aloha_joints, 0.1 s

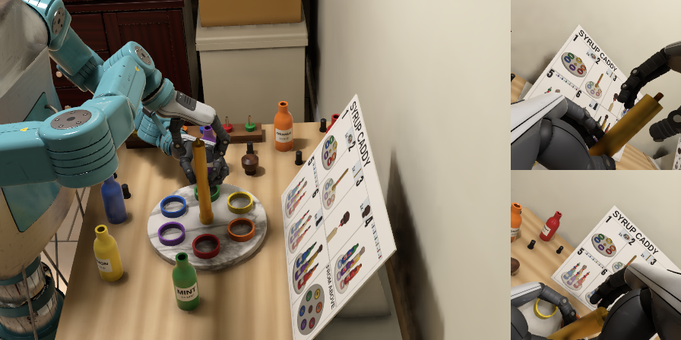R joints 104 -5 -97 100 59 -85 98, 418 120 206, 0 0 -100, 98 18 0, 50, tips 15 14 124, 21 80 125, 4 79 125. L joints -7 40 -23 119 -29 2 146, 418 120 133, 28 -96 -5, -96 -28 0, 20, tips 16 -29 125, 22 -64 125, 4 -64 124. Torso joints 325. Base. Camera 789 -874 1026, -20 74 -64, 97 23 -4
[-0.131, 0.703, -0.407, 2.077, -0.507, 0.028, 2.550, 0.21, 0.016, -0.029, 0.125, 0.022, -0.064, 0.125, 0.004, -0.064, 0.124, 1.818, -0.079, -1.692, 1.753, 1.034, -1.486, 1.714, 0.52, 0.015, 0.014, 0.124, 0.021, 0.080, 0.125, 0.004, 0.079, 0.125, 0.325, 0.000, 0.000, 0.000]

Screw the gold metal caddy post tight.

[-0.128, 0.710, -0.410, 2.076, -0.505, 0.033, 2.552, 0.23, 0.016, -0.028, 0.125, 0.022, -0.066, 0.125, 0.005, -0.066, 0.124, 1.818, -0.078, -1.692, 1.753, 1.034, -1.487, 1.715, 0.52, 0.015, 0.014, 0.124, 0.021, 0.080, 0.125, 0.004, 0.079, 0.125, 0.325, 0.000, 0.000, 0.000]
